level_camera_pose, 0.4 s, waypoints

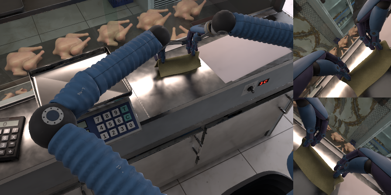R 183 829 924, -14 99 -3, -45 -3 89, 2, tips 15 28 144, 25 44 143, 6 45 142, -10 42 138. L 49 829 881, 12 99 6, 18 4 -98, 3, tips 15 -28 144, 23 -45 143, 6 -46 142, -10 -42 138. Camera 898, -2 78 62, 100 2 0
R546707481486599497455497589002t500500500i500500500m500500500r500500500 L512707470512599506518504402003t500500500i500500500m500500500r500500500

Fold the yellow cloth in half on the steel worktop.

R539700485478597513443476578000t501518499i496490495m500496498 L507700468502596526533524409000t501483499i498509495m500505497
